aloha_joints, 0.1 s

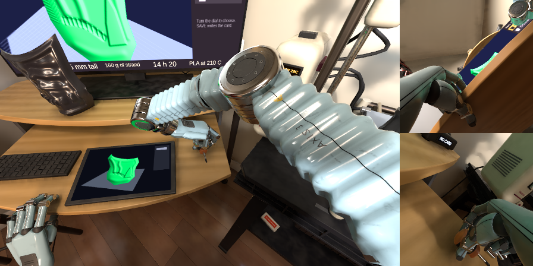R joints 111 15 -110 66 -93 101 -32, 595 -47 37, 0 0 -100, 21 -98 0, 31, tips 16 66 127, 25 114 127, 7 113 127, -10 65 57, -22 62 51. L joints 0 -1 44 80 154 -65 -141, 432 410 -14, 96 14 -24, -24 -3 -97, 26, tips 16 -68 127, 25 -110 127, 6 -111 127, -11 -110 123, -28 -107 106. Torso joints 254. Head -5 42. Camera 181 -6 473, 74 -6 -67, -9 -100 0
[-0.005, -0.023, 0.760, 1.396, 2.687, -1.138, -2.454, 0.24, 0.016, -0.068, 0.127, 0.025, -0.110, 0.127, 0.006, -0.111, 0.127, -0.011, -0.110, 0.123, -0.028, -0.107, 0.106, 1.939, 0.259, -1.918, 1.148, -1.616, 1.756, -0.560, 0.29, 0.016, 0.066, 0.127, 0.025, 0.114, 0.127, 0.007, 0.113, 0.127, -0.010, 0.065, 0.057, -0.022, 0.062, 0.051, 0.254, -0.087, 0.734]

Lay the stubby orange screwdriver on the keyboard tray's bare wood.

[-0.030, -0.030, 0.749, 1.439, 2.671, -1.093, -2.431, 0.10, 0.017, -0.082, 0.124, 0.024, -0.099, 0.125, 0.006, -0.103, 0.125, -0.011, -0.108, 0.122, -0.028, -0.106, 0.106, 1.932, 0.257, -1.921, 1.148, -1.620, 1.751, -0.555, 0.15, 0.016, 0.071, 0.126, 0.025, 0.109, 0.126, 0.007, 0.110, 0.126, -0.010, 0.064, 0.058, -0.021, 0.062, 0.050, 0.254, -0.086, 0.734]
